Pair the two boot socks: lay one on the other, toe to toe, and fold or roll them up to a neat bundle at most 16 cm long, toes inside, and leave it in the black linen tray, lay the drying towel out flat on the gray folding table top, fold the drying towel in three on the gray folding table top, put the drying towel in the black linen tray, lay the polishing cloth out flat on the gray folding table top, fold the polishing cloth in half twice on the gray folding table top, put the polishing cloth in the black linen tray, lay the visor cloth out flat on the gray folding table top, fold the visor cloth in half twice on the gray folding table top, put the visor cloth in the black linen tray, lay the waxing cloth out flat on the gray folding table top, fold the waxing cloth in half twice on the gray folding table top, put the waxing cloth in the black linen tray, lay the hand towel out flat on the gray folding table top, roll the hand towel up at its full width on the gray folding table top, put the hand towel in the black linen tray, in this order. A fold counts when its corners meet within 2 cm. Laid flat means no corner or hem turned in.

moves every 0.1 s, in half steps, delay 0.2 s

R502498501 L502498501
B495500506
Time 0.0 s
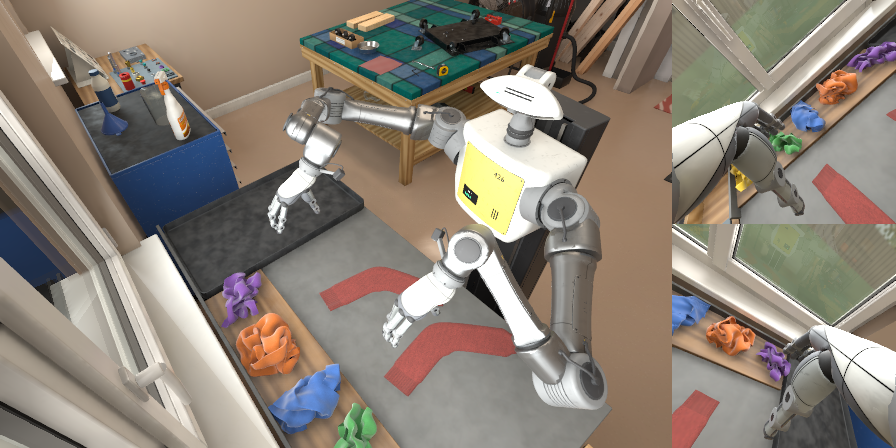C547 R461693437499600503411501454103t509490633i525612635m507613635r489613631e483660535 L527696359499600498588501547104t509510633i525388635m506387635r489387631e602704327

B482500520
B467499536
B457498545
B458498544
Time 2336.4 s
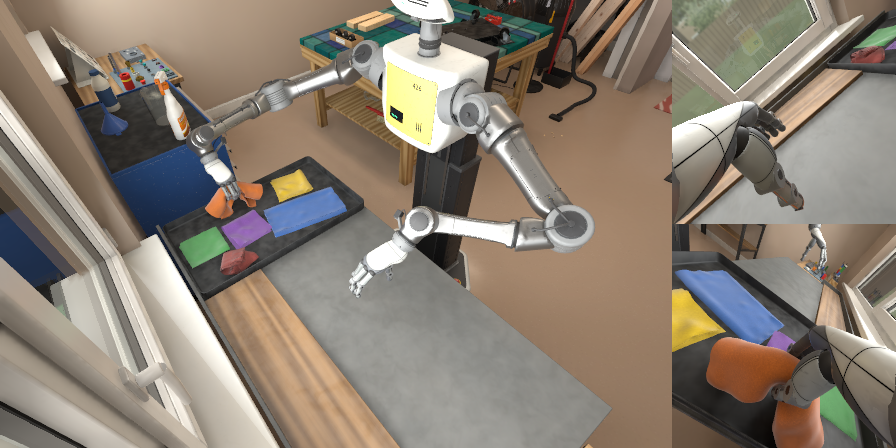C547 R382747532501600501563500422016t516533635i525564635m506565636r489559632e430682599 L508728410483598491587519545098t509506634i525391635m507392635r489391631e626682407

R499518502497500505500
R500518503e500502493
R502518504
R504514505
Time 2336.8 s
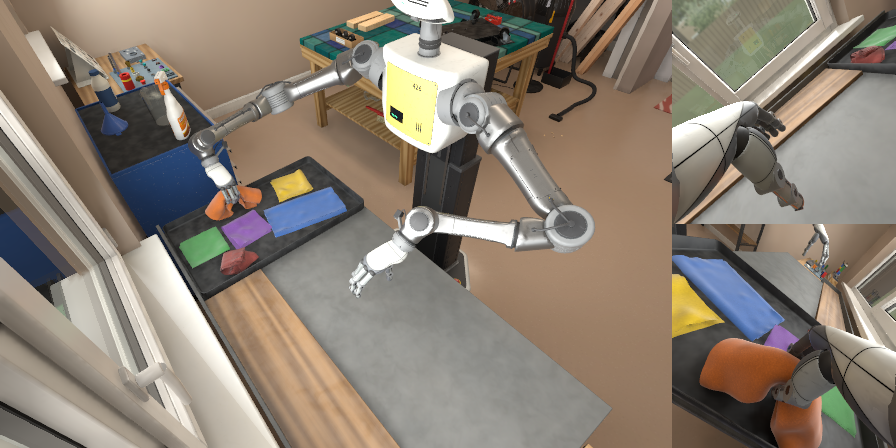C547 R381751532498600499562500422016t516533635i525564635m506565636r489559632e431684598 L508728410483598491587519545098t509506634i525391635m507392635r489391631e626682407

R505510506
R505504503
R503500502
hold
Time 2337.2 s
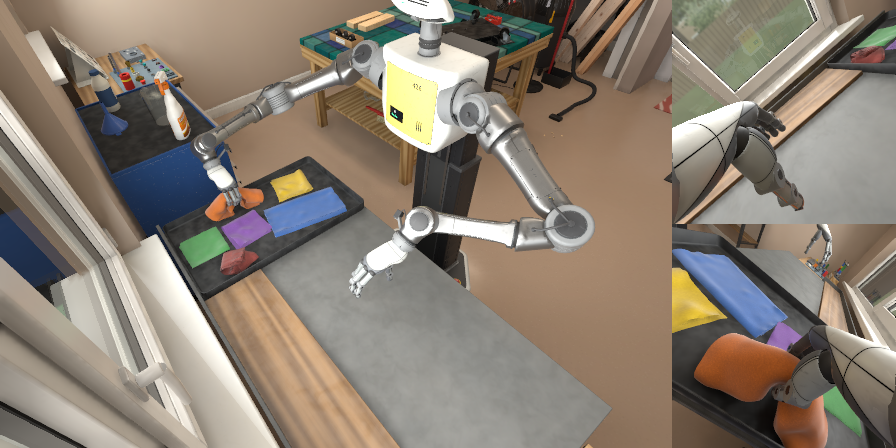C547 R381754532498600499562500422016t516533635i525564635m506565636r489559632e432684598 L508728410483598491587519545098t509506634i525391635m507392635r489391631e626682408

hold
R504500501
R508502503
R511504505
R513506506
R513510509
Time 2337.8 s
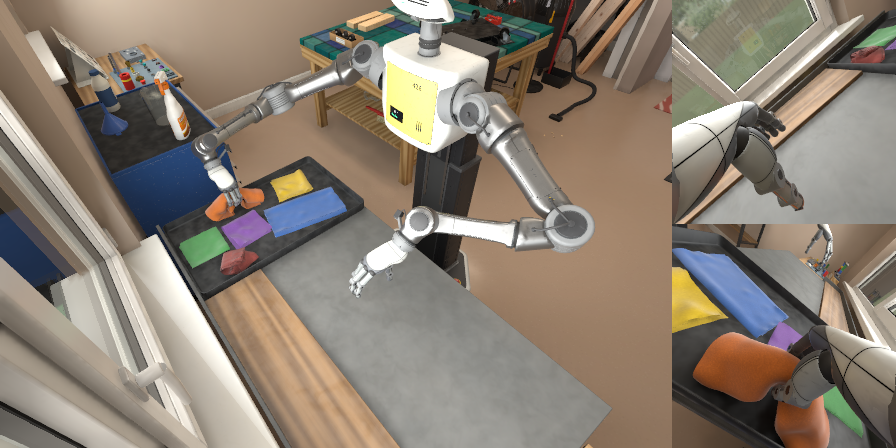C547 R382755532497600499562501422016t516533635i525564635m506565636r489559632e432685599 L508728410484598491587519545098t509506634i525391635m507392635r489391631e626682408

R511510508
R510510507
R508512506
R507514505
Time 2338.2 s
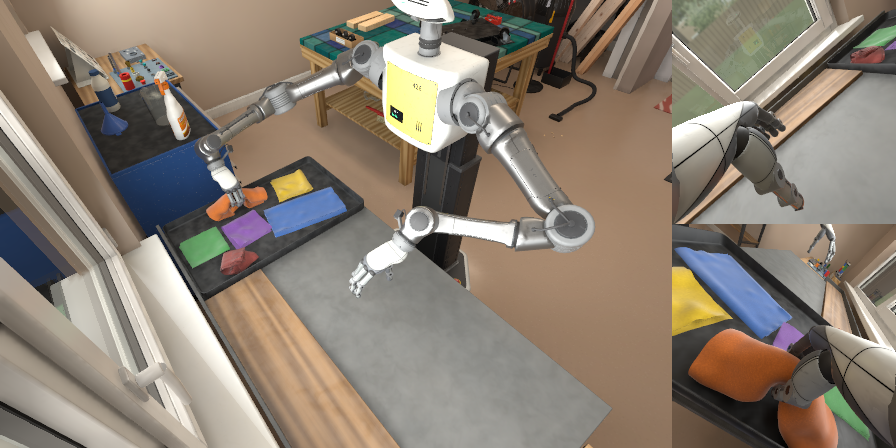C547 R384757534497600499562501422016t516533635i525564635m506565636r489559632e433686602 L508728410483598491587519545098t509506634i525391635m507392635r489391631e626682408

R503512502
R498510499
R493508495
R493506493
